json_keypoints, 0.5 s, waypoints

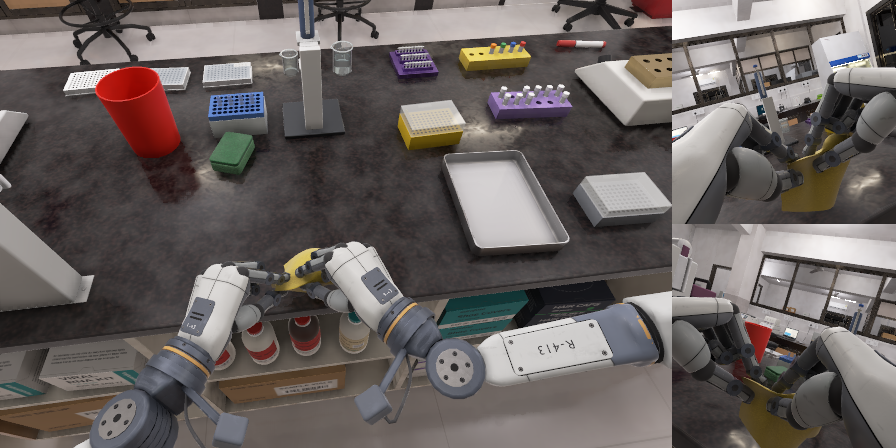R 368 0 117, 48 62 -62, 69 17 71, 0, tips 15 33 126, 17 50 125, 6 45 63, -10 43 56, -22 42 51. L 365 39 113, 52 -58 -63, -72 10 -69, 0, tips 18 -34 126, 23 -52 126, 6 -45 63, -10 -43 56, -22 -42 51. Camera 114 -10 564, 60 -8 -80, -13 -99 0
{"right": {"points": [310.1, -73.6, 191.5, 361.2, -1.3, 109.8, 374.9, 2.2, 124.0], "thumb": [14.8, 32.6, 125.7], "index": [16.8, 49.9, 125.1], "middle": [6.3, 44.9, 62.5], "ring": [-9.8, 42.9, 56.1], "little": [-21.9, 41.6, 51.2]}, "left": {"points": [302.3, 108.4, 187.7, 357.6, 39.6, 105.8, 371.9, 37.6, 119.6], "thumb": [18.0, -34.3, 126.2], "index": [23.4, -52.1, 126.1], "middle": [6.0, -44.9, 62.9], "ring": [-9.8, -42.6, 55.8], "little": [-22.0, -41.8, 50.7]}}

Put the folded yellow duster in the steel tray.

{"right": {"points": [310.5, -73.6, 192.4, 362.0, -1.2, 111.0, 375.7, 2.2, 125.2], "thumb": [16.7, 53.7, 118.8], "index": [20.1, 34.5, 118.4], "middle": [6.3, 45.0, 62.9], "ring": [-9.9, 43.1, 56.0], "little": [-21.5, 41.6, 51.1]}, "left": {"points": [301.7, 107.1, 187.5, 346.2, 39.4, 95.8, 380.8, 34.4, 128.8], "thumb": [15.2, -15.6, 123.6], "index": [14.4, -75.9, 124.4], "middle": [6.0, -43.6, 72.1], "ring": [-9.7, -40.3, 64.2], "little": [-20.9, -39.9, 57.0]}}
